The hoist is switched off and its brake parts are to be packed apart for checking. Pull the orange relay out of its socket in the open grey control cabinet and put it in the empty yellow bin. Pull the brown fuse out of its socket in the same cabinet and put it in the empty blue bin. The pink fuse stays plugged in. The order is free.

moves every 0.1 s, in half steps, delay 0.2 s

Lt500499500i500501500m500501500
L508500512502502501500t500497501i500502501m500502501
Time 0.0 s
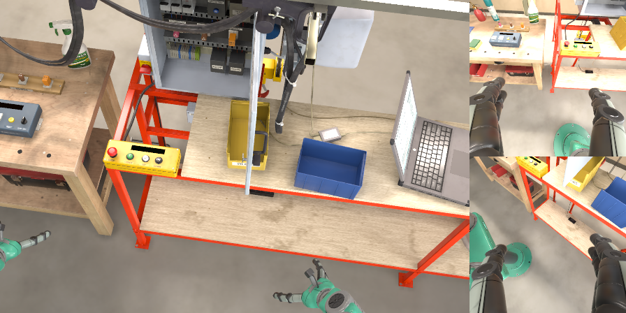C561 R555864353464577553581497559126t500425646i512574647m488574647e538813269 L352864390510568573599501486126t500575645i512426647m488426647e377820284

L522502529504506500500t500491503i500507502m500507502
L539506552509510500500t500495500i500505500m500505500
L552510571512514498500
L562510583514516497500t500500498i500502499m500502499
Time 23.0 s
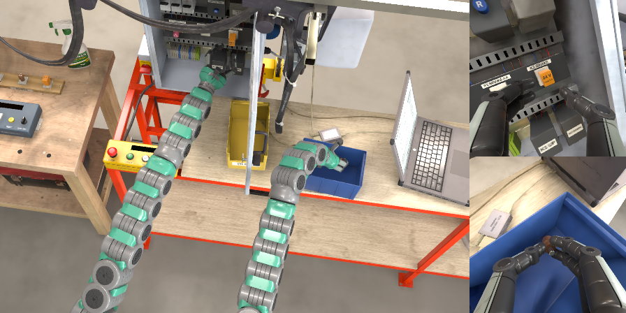C561 R606917478557577529557488419004t500489644i512511646m488511646e542874400 L504853552542488590585539465036t500527645i512474647m488473647e446864431

R507546503 L510498522518498495500
R506530502 L507502518512498497500
R502518501t500511495i500489495m500488495 L508502506510500498500e518584525
R500510500t500501500i500499500m500499500 Le510546511
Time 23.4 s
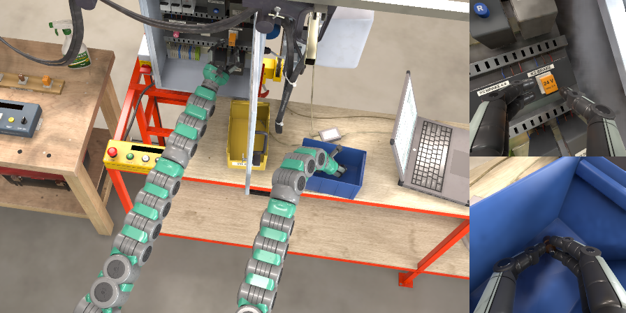C561 R608930479558577526555487417004t500489644i512511646m488511646e543880403 L505853557540475588587540472036t500527645i512474647m488473647e452881438

Rt500499500i500501500m500501500 L503500497
Rt500499500i500502500m500502500
Rt500499499i500502499m500502499
Rt500498500i500502500m500502500
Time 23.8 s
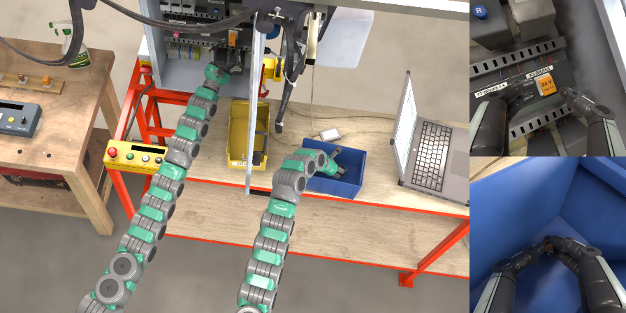C561 R608932479558577526555487417008t500487645i512512646m488513647e543881402 L506853557540472587587540473036t500527645i512474647m488473647e454892442

Rt500491500i500509500m500508500
Rt500489500i500510500m500510500
Rt500492500i500508500m500507500
Rt500497500i500503500m500503500
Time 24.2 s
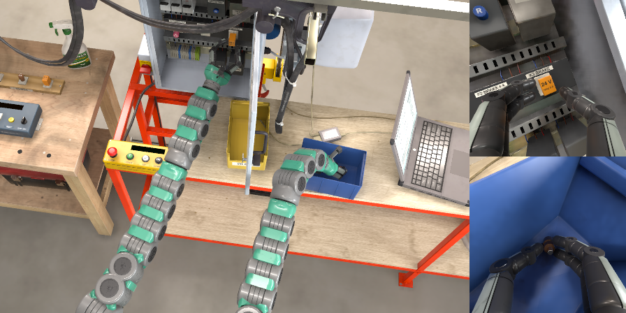C561 R608932479558577526555487417018t500482645i512517646m488517646e543881402 L506853557540472587588540473036t500527645i512474647m488473647e454893442

hold
hold
hold
hold
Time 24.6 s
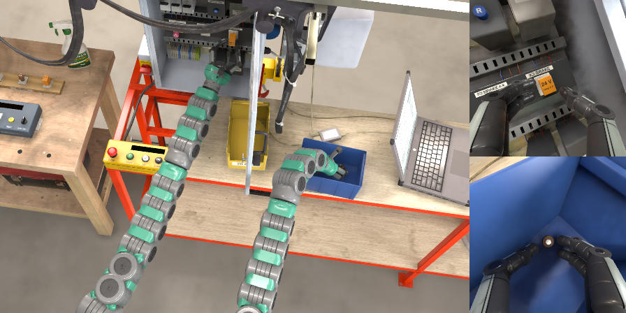C561 R608932479558577526555487417028t500477645i512522646m488522646e543881402 L506853557540472587588540473036t500527645i512474647m488473647e454893442

hold
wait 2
L502502501
Le497494501
L502500501e497500503
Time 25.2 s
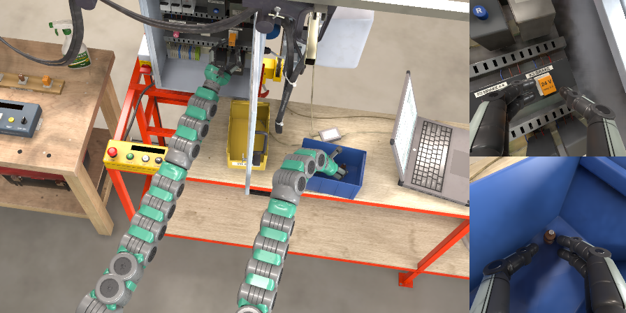C561 R608932479558577526555487417028t500477645i512522646m488522646e543881402 L506853557540472587588540473036t500527645i512474647m488473647e454893442

Le497502503
hold
L499500502499500502500e494500504
Le493500506
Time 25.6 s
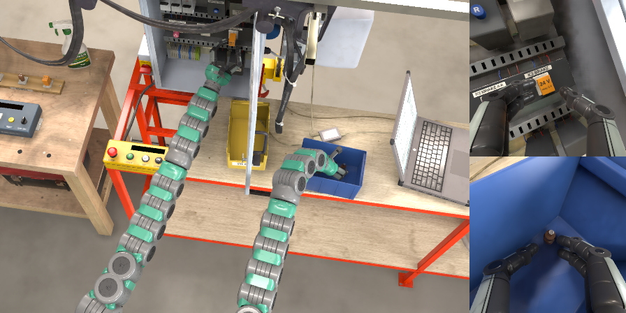C561 R609932479558577526555487417028t500477645i512522646m488522646e543881402 L507854557540472587587540473036t500527645i512474647m488473647e454893442

Le494500504
L500500500e495498502
L497498501500498500500e494500504
Le495500502
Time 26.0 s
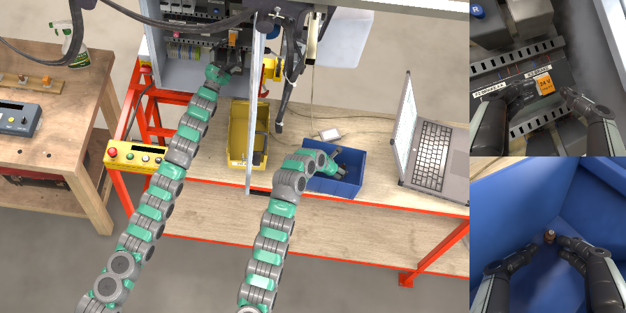C561 R609932479558577526555487417028t500477645i512522646m488522646e543881402 L507854558540472587587541473036t500527645i512474647m488473647e453893442

Le497498503
hold
hold
hold
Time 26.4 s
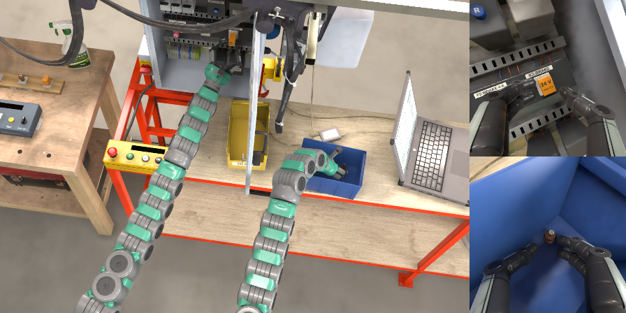C561 R608932479558577526555487417028t500477645i512522646m488522646e543881402 L506853558540472587587541473036t500527645i512474647m488473647e453893443

hold
R498484499 Lt500498500i500502500m500502500
R496466498500498500500t500499500 Lt500495500i500505500m500505500
R492450499 L500500500501500498500
R490444498500498500500i500501500 Lt500495500i500505500m500505500
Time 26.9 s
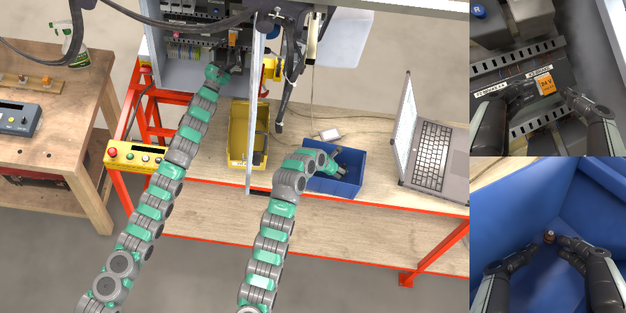C561 R608929479557577526555487418028t500477645i512522646m488522646e543880402 L506853558540472588587541474035t500526645i512474647m488474647e453893443

R489436495501496498500 Lt500501500i500505500m500505500
R489428495502492496500t500499500m500501500 Lt500501500i500505500m500505500
R489428495505488493500e497442466 Li500501500m500505500
R489430495508484492500t500498500i500502500m500503500e496430453 Li500499500m500505500
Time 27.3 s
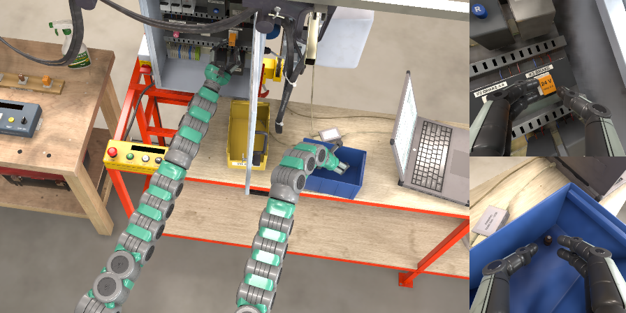C561 R606917478557577528557487419029t500476645i512523646m488522646e542876401 L506853558539472587588540474027t500523646i512479647m488480647e453893442

R489432484509482493500t500497500i500503500m500503500e494416439 Lm500505500
R486440477511482496500t500499500i500501500m500501500e491418431 Lm500505500
R485442463510482498500t500496500i500505500m500504500e489424425 Lm500505500
R484446456509482500500m500504500e481432424 L500500500m500505500
